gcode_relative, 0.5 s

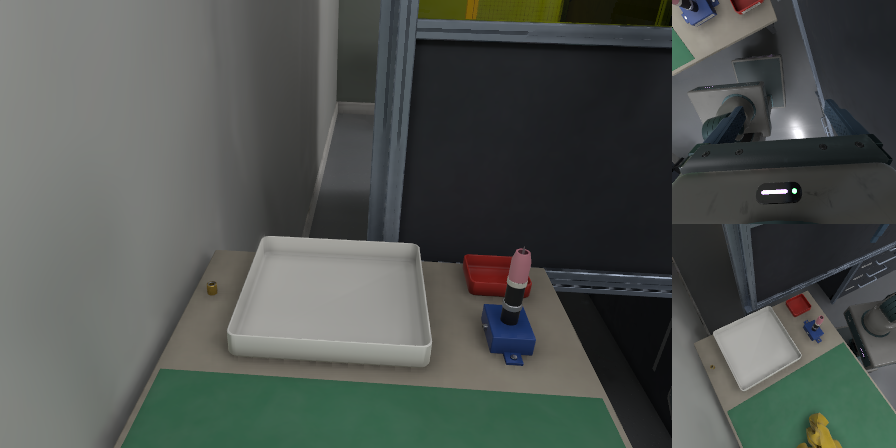R 239 -238 332, 0 0 -100, 0 -100 0, 110. Camera 438 699 523, 32 -83 -46, -93 -37 2

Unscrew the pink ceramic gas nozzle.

G91 G1 X30.6 Y36.3 Z-7.7 A0.0 B-0.6 C-10.2 S43.9
